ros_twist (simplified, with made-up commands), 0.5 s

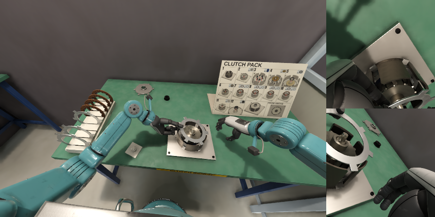R 445 -246 67, 10 6 -99, 85 52 12, 40, tips 15 19 124, 23 74 125, 7 74 125. L 431 -39 103, 4 -100 -2, 17 -1 98, 0, tips 15 -39 124, 17 -50 125, 7 -45 63. Base. Camera 136 8 545, 67 7 -74, 10 -100 0

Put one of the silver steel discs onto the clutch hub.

right_twist: {linear: {x: 0.000, y: 0.000, z: 0.000}, angular: {x: 0.00, y: 0.00, z: 0.00}}
right_gripper: {position: 0.040}
right_thumb: {thumb_x: 0.000, thumb_y: 0.000, thumb_z: 0.000}
right_index: {index_x: 0.000, index_y: 0.000, index_z: 0.000}
right_middle: {middle_x: 0.000, middle_y: 0.000, middle_z: 0.000}
left_twist: {linear: {x: 0.001, y: 0.001, z: -0.056}, angular: {x: -0.13, y: 0.01, z: 0.02}}
left_gripper: {position: 0.000}
left_thumb: {thumb_x: 0.000, thumb_y: 0.000, thumb_z: 0.000}
left_index: {index_x: 0.000, index_y: 0.000, index_z: 0.000}
left_middle: {middle_x: 0.000, middle_y: 0.000, middle_z: 0.000}
cmd_vel: {linear: {x: 0.000, y: 0.000}, angular: {z: 0.000}}
